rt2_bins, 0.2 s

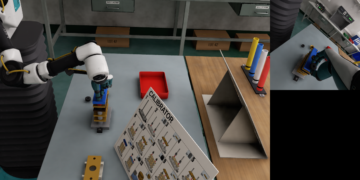R 447 -391 970, 1 1 -100, 10 100 1, 18, tips 15 29 124, 25 63 126, 5 62 125, -10 43 55, -22 42 50. Base. Camera 498 -1347 1683, 8 81 -58, 100 -8 3

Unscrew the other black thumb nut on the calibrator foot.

0 129 128 128 129 130 102 239 125 110 134 131 141 132 128 136 131 128 128 128 128 128 128 128 128 128
